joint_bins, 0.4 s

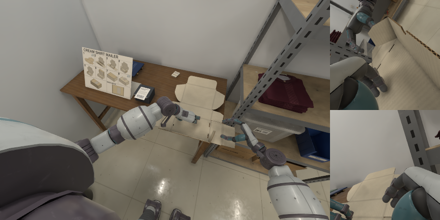R joints 3 37 -14 97 115 -31 -32, 566 -191 67, 14 85 -51, 93 6 35, 68, tips 21 14 153, 30 102 155, 5 102 154. L joints 23 29 -37 105 47 -53 -58, 588 40 25, 46 0 -89, -8 100 -5, 71, tips 21 -12 153, 30 -103 155, 6 -103 154. Torso joints 565. Base. Camera 99 24 756, 56 20 -80, 33 -94 0

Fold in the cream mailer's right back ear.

136 107 140 120 122 118 72 146 128 128 128 128 128 128 128 128 128 128 128 128 128 128 128 128 120 128 128 128 128 128 128 128 128 128 128 128 128 128
